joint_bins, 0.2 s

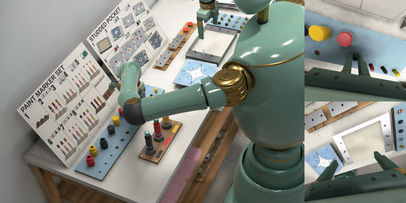R joints 102 54 -90 115 126 -110 96, 466 -242 143, 0 0 -100, 0 -100 0, 110. L joints 90 45 -95 96 108 -94 89, 523 242 26, 0 0 -100, 17 -99 0, 17. Torso joints 252. Base. Camera -441 1212 1379, 48 -54 -69, -81 -58 -11

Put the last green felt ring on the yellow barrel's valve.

128 128 128 128 128 128 128 255 129 128 128 128 130 127 129 0 128 128 128 128
